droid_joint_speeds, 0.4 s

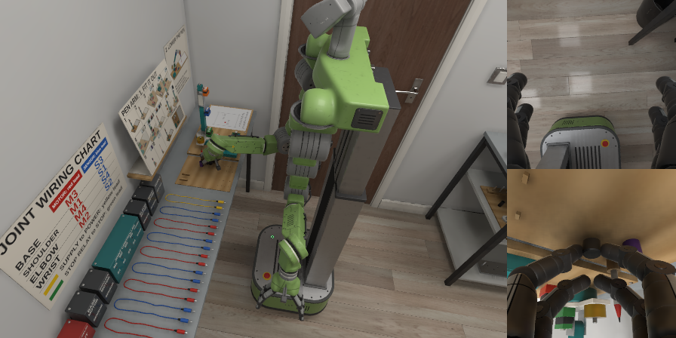R joints -21 -7 27 81 111 112 126, 513 -177 23, 32 -46 -83, 82 57 0, 16, tips 18 -15 147, 18 17 147, -18 9 145, -18 -9 144. L joints 90 -24 3 129 148 106 -128, 88 491 21, 3 34 -94, 100 -9 0, 126, tips 18 74 147, 18 -74 147, -18 -74 147, -18 74 147. Torso joints 708. Base. Camera 157 902 1082, 8 -70 -71, -99 -16 4

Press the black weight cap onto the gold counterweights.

[0.26, -0.16, 0.21, 0.24, 0.04, 0.07, -0.51, 1.00, 0.000, 0.000, 0.000, 0.000, 0.000, 0.000, 0.000, 0.000, 0.000, 0.000, 0.000, 0.000, 0.00, 0.00, 0.00, 0.00, 0.00, 0.00, 0.00, 0.00, 0.000, 0.000, 0.000, 0.000, 0.000, 0.000, 0.000, 0.000, 0.000, 0.000, 0.000, 0.000, 0.000, 0.000, 0.000, 0.000]
